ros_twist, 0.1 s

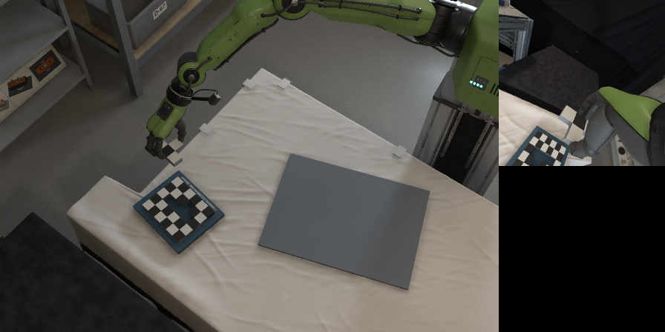R 547 -616 370, 3 0 -100, 97 -25 3, 51, tips 16 13 124, 24 78 125, 6 78 126, -11 43 56. Base. Camera 1191 41 1753, -43 -28 -86, -53 85 -1

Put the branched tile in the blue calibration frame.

twist: {linear: {x: -0.005, y: 0.000, z: -0.131}, angular: {x: 0.00, y: 0.00, z: 0.00}}
gripper: {position: 0.036}
thumb: {thumb_x: 0.000, thumb_y: 0.000, thumb_z: 0.000}
index: {index_x: 0.000, index_y: 0.000, index_z: 0.000}
middle: {middle_x: 0.000, middle_y: 0.000, middle_z: 0.000}
ring: {ring_x: 0.000, ring_y: 0.000, ring_z: 0.000}
cmd_vel: {linear: {x: 0.000, y: 0.000}, angular: {z: 0.00}}
